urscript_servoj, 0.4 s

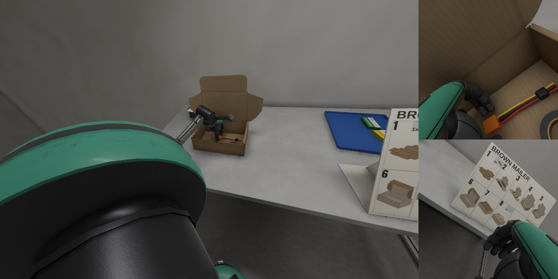R joints 12 37 14 132 62 -87 -9, 441 -241 954, 14 10 -98, 81 56 17, 42, tips 15 18 124, 21 75 125, 4 75 125, -12 76 122, -28 78 109. L joints -3 43 30 102 30 -74 26, 435 576 821, 0 0 -100, -77 -63 0, 36, tips 15 -21 124, 24 -72 126, 7 -72 125, -10 -40 62, -21 -39 57. Torso joints 224. Base. Head 57 34. Camera 113 74 1285, 36 69 -63, 83 -54 -12
servoj([0.2161, 0.6523, 0.2368, 2.3110, 1.0769, -1.5219, -0.1597]) # right
rq_move(144) # right
set_thumb([0.015, 0.018, 0.124]) # right
set_index([0.021, 0.075, 0.125]) # right
set_middle([0.004, 0.075, 0.125]) # right
set_ring([-0.012, 0.076, 0.122]) # right
set_little([-0.028, 0.078, 0.109]) # right
servoj([-0.0475, 0.7529, 0.5151, 1.7786, 0.5154, -1.2989, 0.4563]) # left
rq_move(159) # left
set_thumb([0.015, -0.021, 0.124]) # left
set_index([0.024, -0.072, 0.126]) # left
set_middle([0.007, -0.072, 0.125]) # left
set_ring([-0.010, -0.040, 0.062]) # left
set_little([-0.021, -0.039, 0.057]) # left
set_torso([0.224])
set_base([0.000, 0.000, 0.0000])
set_head([0.9987, 0.6006])

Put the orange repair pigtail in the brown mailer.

rq_move(143) # right
set_index([0.021, 0.076, 0.125]) # right
set_middle([0.004, 0.075, 0.126]) # right
set_little([-0.027, 0.078, 0.109]) # right
servoj([-0.0167, 0.8014, 0.5527, 1.8187, 0.5587, -1.3968, 0.4555]) # left
rq_move(158) # left
set_thumb([0.015, -0.022, 0.124]) # left
set_index([0.024, -0.073, 0.126]) # left
set_ring([-0.010, -0.041, 0.066]) # left
set_little([-0.021, -0.039, 0.060]) # left
set_base([0.000, 0.000, 0.0001])
